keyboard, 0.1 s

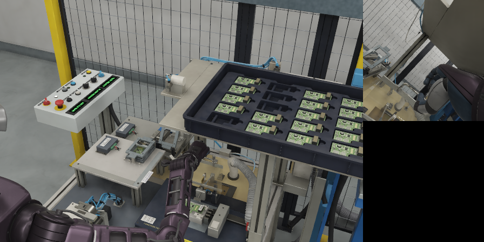R 61 930 1120, 24 82 52, 34 -57 75, 13, tips 14 21 90, 14 56 91, 5 37 62, -9 34 55, -18 32 50. Camera 1212, 0 57 82, 100 0 0

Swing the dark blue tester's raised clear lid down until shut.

> d2 f7 w5 x2 thumb 0 -1 1 index 0 2 2
